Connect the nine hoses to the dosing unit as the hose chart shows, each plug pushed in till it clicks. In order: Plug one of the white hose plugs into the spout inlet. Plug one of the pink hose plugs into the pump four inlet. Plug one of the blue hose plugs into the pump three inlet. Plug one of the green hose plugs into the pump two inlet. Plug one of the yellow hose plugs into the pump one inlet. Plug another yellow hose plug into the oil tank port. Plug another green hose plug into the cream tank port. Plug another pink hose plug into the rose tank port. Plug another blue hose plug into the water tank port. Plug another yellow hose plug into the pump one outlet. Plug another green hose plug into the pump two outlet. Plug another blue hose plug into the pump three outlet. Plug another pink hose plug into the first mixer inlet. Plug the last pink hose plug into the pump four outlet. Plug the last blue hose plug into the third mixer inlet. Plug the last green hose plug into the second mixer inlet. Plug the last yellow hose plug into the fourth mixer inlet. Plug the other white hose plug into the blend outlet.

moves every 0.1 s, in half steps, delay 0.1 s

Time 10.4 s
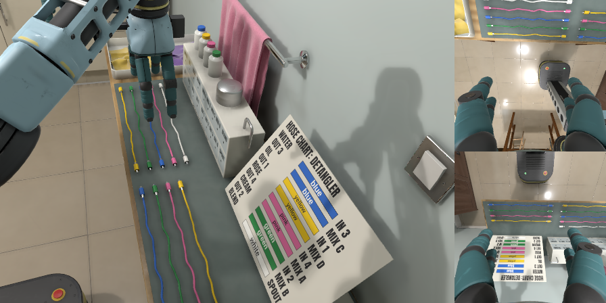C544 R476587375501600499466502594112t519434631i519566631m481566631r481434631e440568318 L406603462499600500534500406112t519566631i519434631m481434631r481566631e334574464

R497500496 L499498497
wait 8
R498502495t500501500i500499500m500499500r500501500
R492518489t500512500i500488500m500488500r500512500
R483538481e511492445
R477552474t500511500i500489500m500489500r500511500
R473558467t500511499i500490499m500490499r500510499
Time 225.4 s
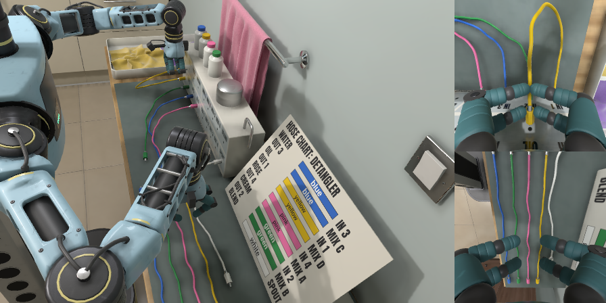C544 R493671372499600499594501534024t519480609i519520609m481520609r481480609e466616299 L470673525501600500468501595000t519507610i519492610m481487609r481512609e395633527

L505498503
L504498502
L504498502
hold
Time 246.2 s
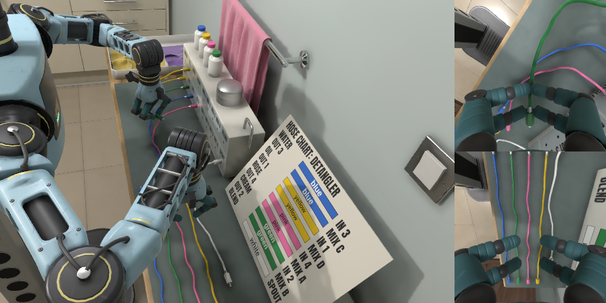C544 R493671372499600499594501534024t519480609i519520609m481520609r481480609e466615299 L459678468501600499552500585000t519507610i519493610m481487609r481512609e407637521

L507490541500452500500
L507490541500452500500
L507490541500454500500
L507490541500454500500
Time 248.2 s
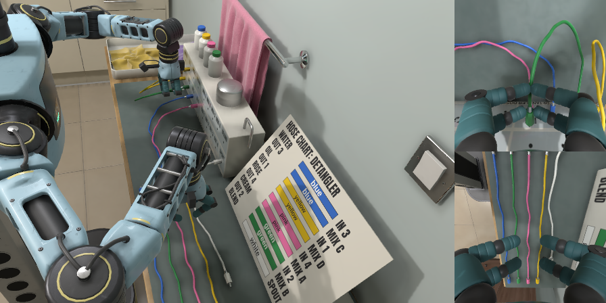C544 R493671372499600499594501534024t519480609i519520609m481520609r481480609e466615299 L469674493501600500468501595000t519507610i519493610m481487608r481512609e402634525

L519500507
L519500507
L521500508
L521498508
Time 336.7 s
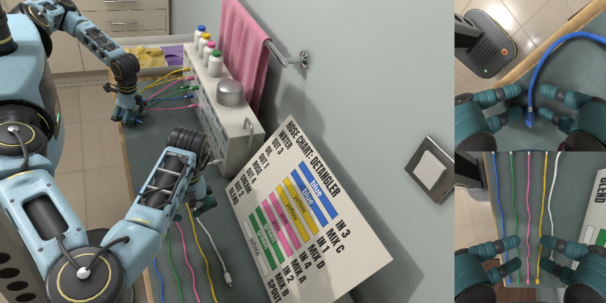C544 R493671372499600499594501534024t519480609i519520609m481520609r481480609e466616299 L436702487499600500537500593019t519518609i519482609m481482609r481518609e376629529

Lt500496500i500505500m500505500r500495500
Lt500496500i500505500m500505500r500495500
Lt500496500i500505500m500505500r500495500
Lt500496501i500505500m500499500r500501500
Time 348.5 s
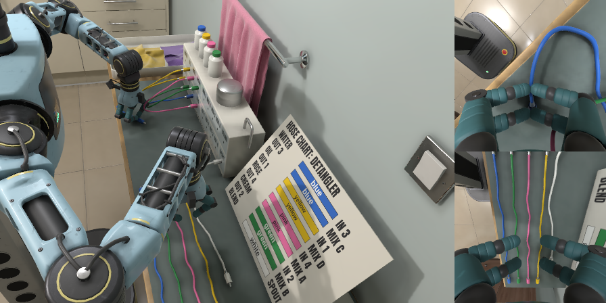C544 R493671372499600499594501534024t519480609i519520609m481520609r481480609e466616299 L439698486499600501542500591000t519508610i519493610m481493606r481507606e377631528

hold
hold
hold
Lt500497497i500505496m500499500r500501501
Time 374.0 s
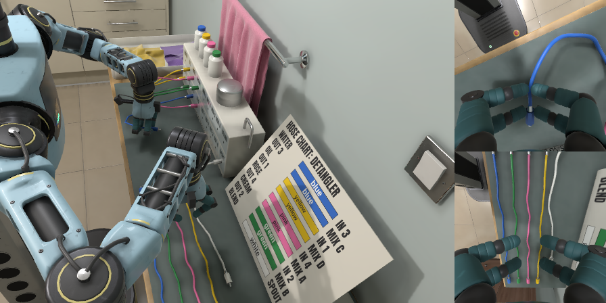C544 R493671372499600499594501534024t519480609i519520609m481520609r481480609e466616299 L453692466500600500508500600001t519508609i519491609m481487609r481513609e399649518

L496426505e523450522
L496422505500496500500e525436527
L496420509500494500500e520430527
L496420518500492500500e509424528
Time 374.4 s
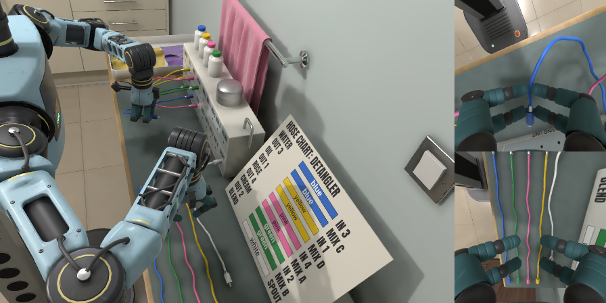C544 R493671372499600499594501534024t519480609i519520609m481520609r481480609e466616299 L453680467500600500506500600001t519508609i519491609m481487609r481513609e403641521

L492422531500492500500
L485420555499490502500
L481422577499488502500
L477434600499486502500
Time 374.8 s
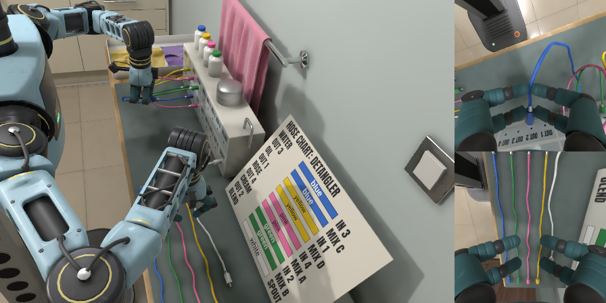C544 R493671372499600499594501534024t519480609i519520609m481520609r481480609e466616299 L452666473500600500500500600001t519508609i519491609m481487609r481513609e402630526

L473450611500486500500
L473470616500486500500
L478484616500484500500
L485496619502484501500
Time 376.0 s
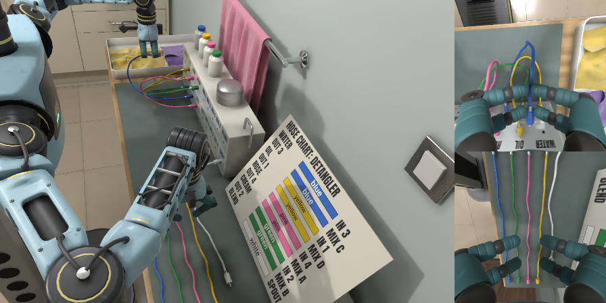C544 R493671372499600499594501534024t519480609i519520609m481520609r481480609e466616299 L448662528500600499474501597001t519508609i519491609m481488608r481513609e372615531

L528548538502492501500
L534542525503494499500
L534536516503496499500
L534526512
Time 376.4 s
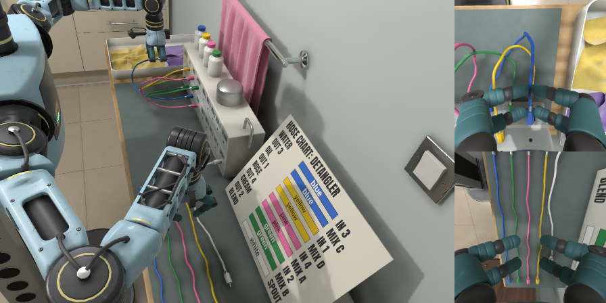C544 R493671372499600499594501534024t519480609i519520609m481520609r481480609e466616299 L453670535500600499469501595001t519508609i519491609m481488608r481513609e376619531

L532514511503498499500e536514499
L532506511
L531500510
L529498509
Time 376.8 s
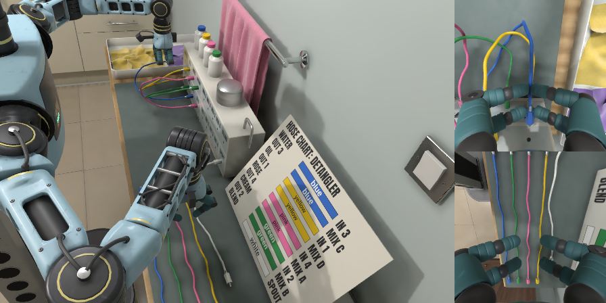C544 R493671372499600499594501534024t519480609i519520609m481520609r481480609e466616299 L459673537500600499468501595001t519508609i519491609m481488608r481513609e382622531

L525498508
L518498504
hold
hold
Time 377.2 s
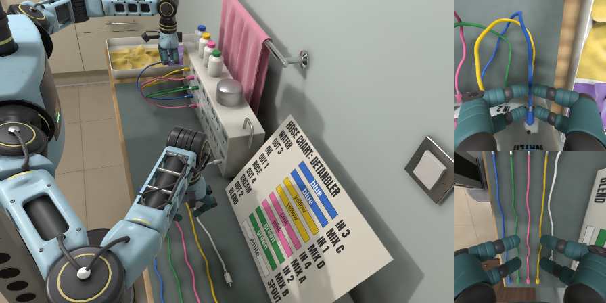C544 R493671372499600499594501534024t519480609i519520609m481520609r481480609e466616299 L463673539500600500468500595001t519508609i519491609m481488608r481513609e387623530

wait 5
Li500505497
L500498500i500506497m500504498r500495497
L504498500
L509498500
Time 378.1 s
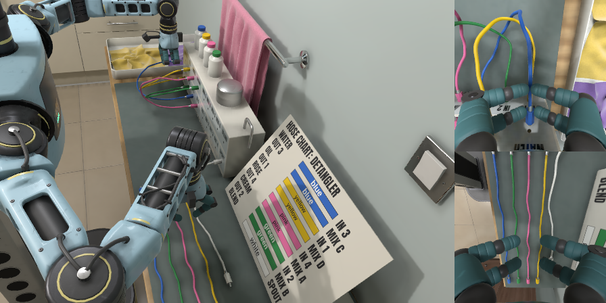C544 R493671372499600499594501534024t519480609i519520609m481520609r481480609e466616299 L463673539500600500468500595001t519508609i519491609m481488608r481513609e387623530

L511500501t500496497
L510500503
L508500502
L505498503
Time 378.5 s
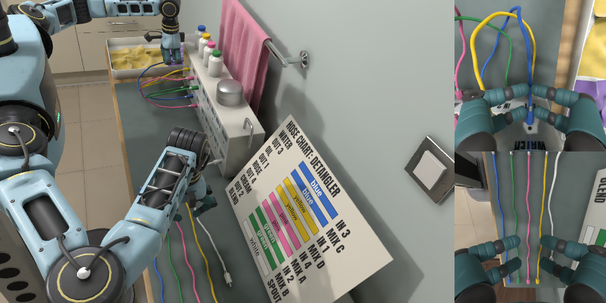C544 R493671372499600499594501534024t519480609i519520609m481520609r481480609e466616299 L465673539500600500468500595001t519508609i519491609m481488608r481513609e389624530

L504498502
L504498502
L503498499
L503498499
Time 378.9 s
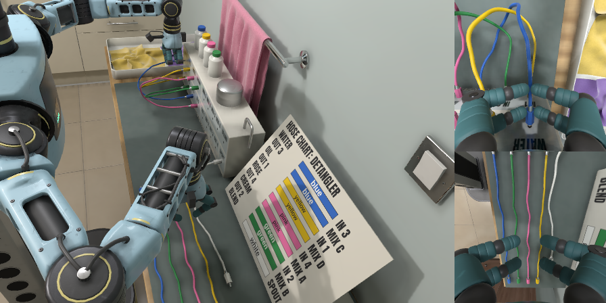C544 R493671372499600499594501534024t519480609i519520609m481520609r481480609e466616299 L466673540500600500468500595001t519508609i519491609m481488608r481513609e391624530

L503498499
L503498499r500495497
L503500499
L502500501
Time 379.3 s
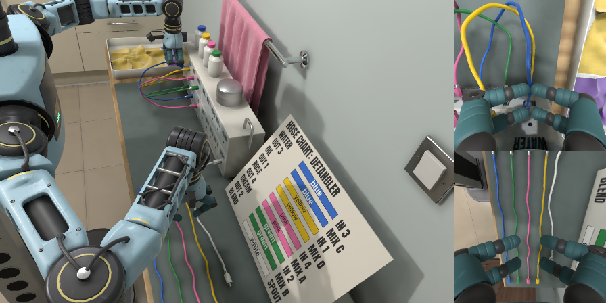C544 R493671372499600499594501534024t519480609i519520609m481520609r481480609e466616299 L467673540500600500468500595000t519508609i519491609m481491607r481508606e391624530

L502500501
hold
L503498499
hold
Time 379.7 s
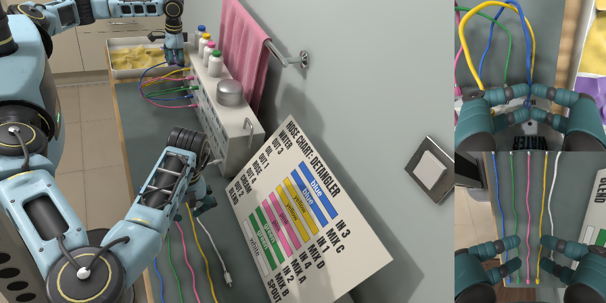C544 R493671372499600499594501534024t519480609i519520609m481520609r481480609e466616299 L468673540500600500468500595000t519508609i519491609m481491607r481508606e392625529

hold
L500498500
L502498501
hold
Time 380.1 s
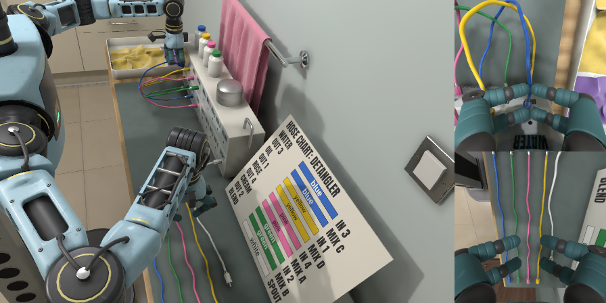C544 R493671372499600499594501534024t519480609i519520609m481520609r481480609e466616299 L468673540500600500468500595000t519508609i519491609m481491607r481508606e392625529

L503500499
L504500500
hold
L504500500
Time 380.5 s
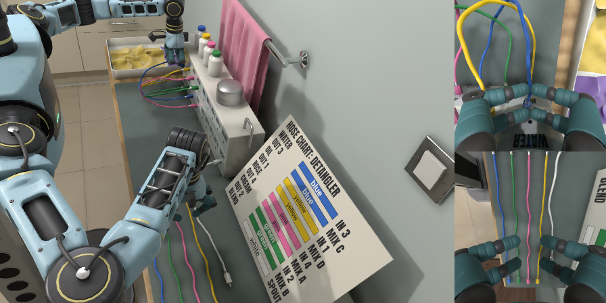C544 R493671372499600499594501534024t519480609i519520609m481520609r481480609e466616299 L468673540500600500468500595000t519508609i519492609m481491607r481508606e393625529

L498500499m500501500
hold
hold
hold
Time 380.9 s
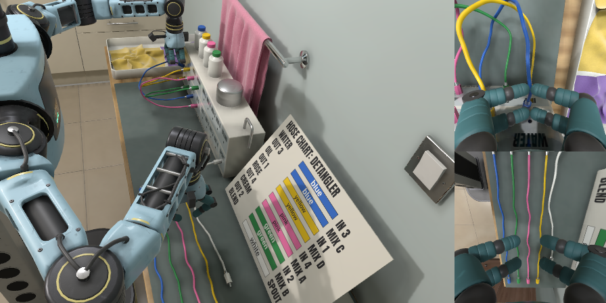C544 R493671372499600499594501534024t519480609i519520609m481520609r481480609e466616299 L468673540500600500468500595000t519508609i519492609m481492607r481508606e393625529

L501500498
hold
hold
hold
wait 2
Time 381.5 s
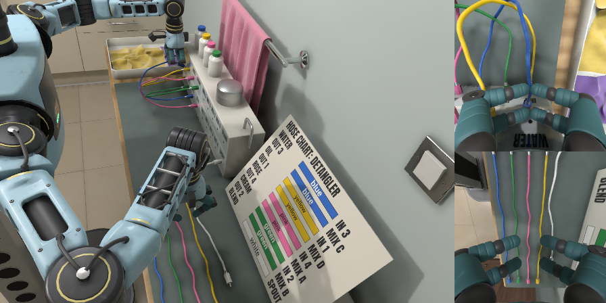C544 R493671372499600499594501534024t519480609i519520609m481520609r481480609e466616299 L468673540500600500468500595000t519508609i519492609m481492607r481508606e393625529

L491500496
L481500493
L472498489
L467494486
L462490486
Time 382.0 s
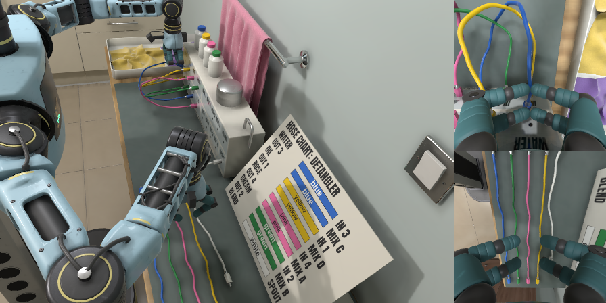C544 R493671372499600499594501534024t519480609i519520609m481520609r481480609e466616299 L466673539501600500468500595000t519508609i519492609m481492607r481508606e390624530

L462488486500502500500
L460486485
L457482484499504502500
L455472478499506502500
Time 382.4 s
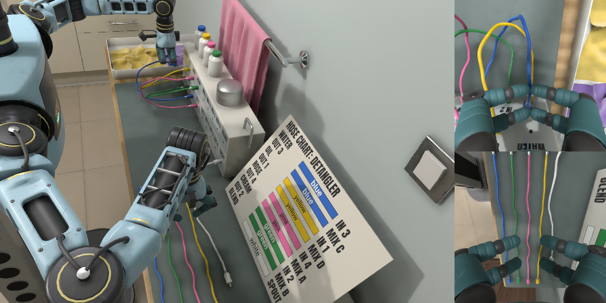C544 R493671372499600499594501534024t519480609i519520609m481520609r481480609e466616299 L460671537501600500469500595000t519508609i519492609m481492607r481508606e384622531

L455462469499510502500
L456450461498514499500
L457444455498520499500
L457450451499524502500
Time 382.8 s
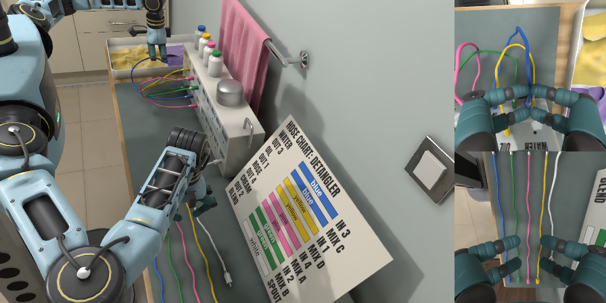C544 R493671372499600499594501534024t519480609i519520609m481520609r481480609e466616299 L453666532501600501474500597000t519508609i519492609m481492607r481508606e376618531

L460462445499528502500
L463476438499530502500
L466486428497534501500
L467494420497538501500
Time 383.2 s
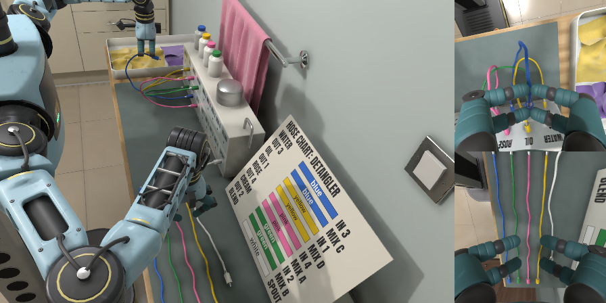C544 R493671372499600499594501534024t519480609i519520609m481520609r481480609e466616299 L446659524501600501489499599000t519508609i519492609m481492607r481508606e370614531

L471498413497542501500
L478500407499546502500
L485500406499548502500
L497502408497546501500
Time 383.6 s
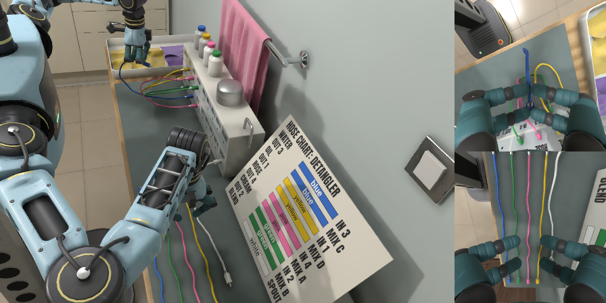C544 R493671372499600499594501534024t519480609i519520609m481520609r481480609e466616299 L441658509501600500512500599000t519508609i519492609m481492607r481508606e368612530

L508506409497544501500
L517520408498544499500
L523538407500542500500
L523556409498540499500e581552492
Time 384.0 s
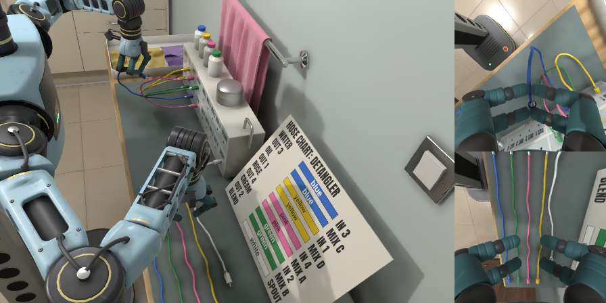C544 R493671372499600499594501534024t519480609i519520609m481520609r481480609e466616299 L442660494500600500538500592000t519508609i519492609m481492607r481508606e377618531

L526568413498536499500
L525574424498530499500
L523574433498524499500
L526572446500518500500
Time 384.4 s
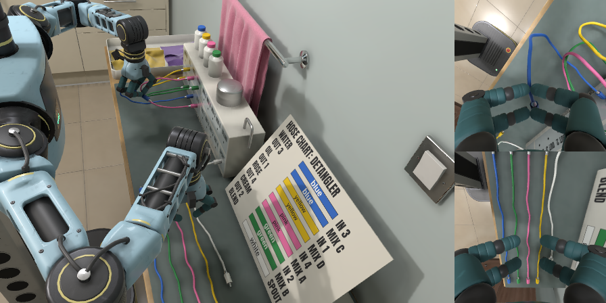C544 R493671372499600499594501534024t519480609i519520609m481520609r481480609e466616299 L447670479500600500558500582000t519508609i519492609m481492607r481508606e391628529

L528568456500514500500
L530566465502510501500
L525562475
L519556483501504498500
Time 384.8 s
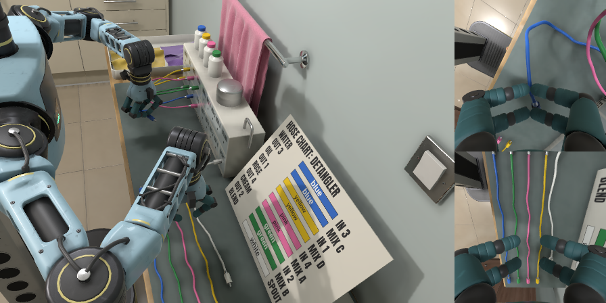C544 R493671372499600499594501534024t519480609i519520609m481520609r481480609e466616299 L452683470499600500565501576000t519508609i519492609m481492607r481508606e400636525

L511548490501504498500
L501540498t500496498
L493534505
L486530511
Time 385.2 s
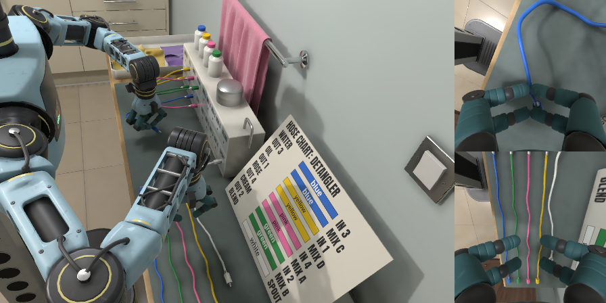C544 R493671372499600499594501534024t519480609i519520609m481520609r481480609e466616299 L455692468498600501567501574000t519508609i519492609m481492607r481508606e402640522

L482526514i500506496r500499500
L481524517t500496497
L481520517
L484514515
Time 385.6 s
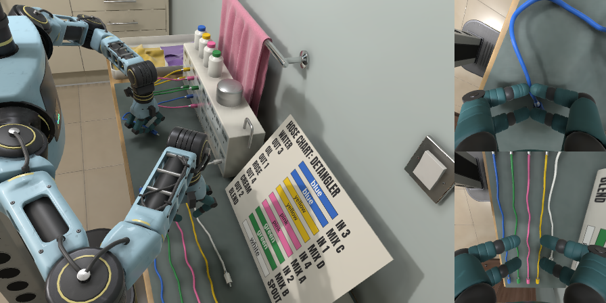C544 R493671372499600499594501534024t519480609i519520609m481520609r481480609e466616299 L452697470499600501567500574000t519507609i519492609m481492607r481507606e399640523

hold
hold
hold
hold
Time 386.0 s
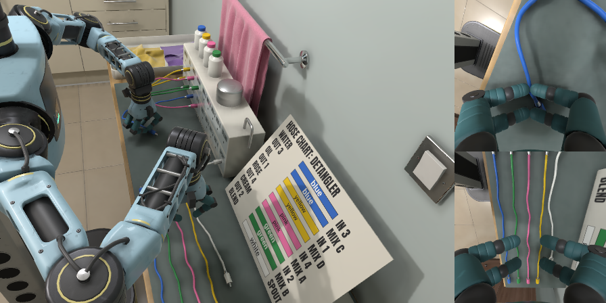C544 R493671372499600499594501534024t519480609i519520609m481520609r481480609e466616299 L450698472499600501567500574000t519507609i519492609m481492607r481507606e396640524

hold
L498498499t500497498i500504497m500499500r500501501
Lt500503499i500498499m500495501r500505502
Lt500510500i500491500m500490502r500511503
Lt500512500i500489500m500489502r500512502
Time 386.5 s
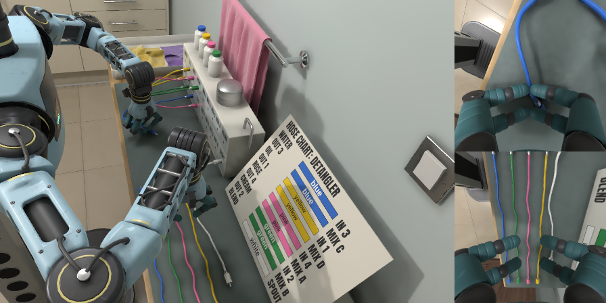C544 R493671372499600499594501534024t519480609i519520609m481520609r481480609e466616299 L450698472499600501567500574001t519508609i519491609m481491607r481508607e396640524

Lr500511502
Lr500505501
hold
hold
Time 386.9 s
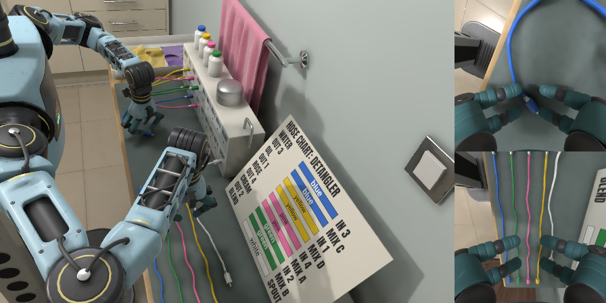C544 R493671372499600499594501534024t519480609i519520609m481520609r481480609e466616299 L450698472499600501567500574023t519520609i519480609m481480609r481520609e396640524

L498498499
L498494499
L498490499
L500486500
L500484500
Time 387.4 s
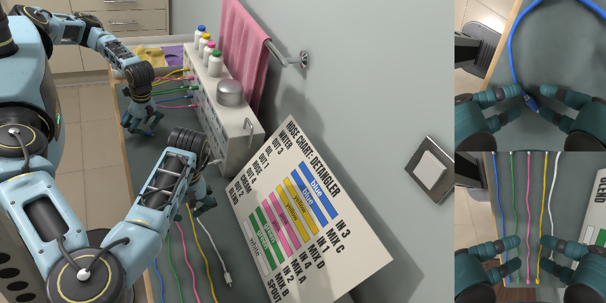C544 R493671372499600499594501534024t519480609i519520609m481520609r481480609e466616299 L450697472499600501567500574023t519520609i519480609m481480609r481520609e396639524

L500486500
hold
L497496501
hold
